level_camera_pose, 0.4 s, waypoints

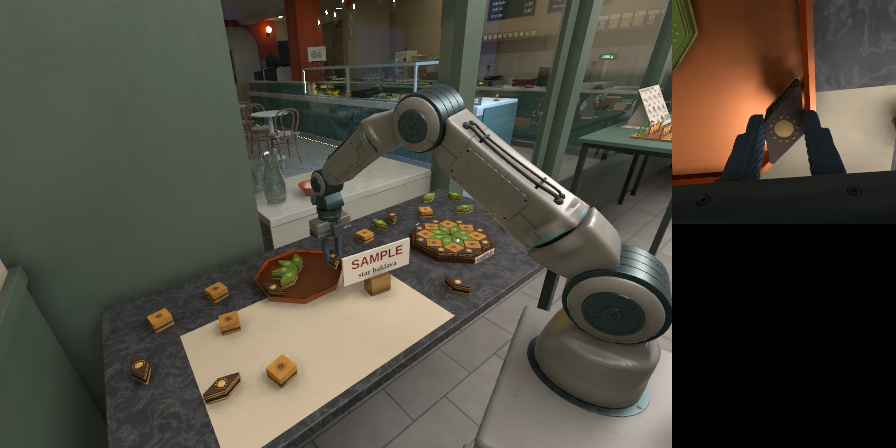R -39 499 816, 0 100 0, 83 0 56, 30. Base. Camera 1415, -3 44 90, 100 6 0
R490625454500600500583500556030 B500500500

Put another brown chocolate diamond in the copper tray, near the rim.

R491630454500600500583500556026
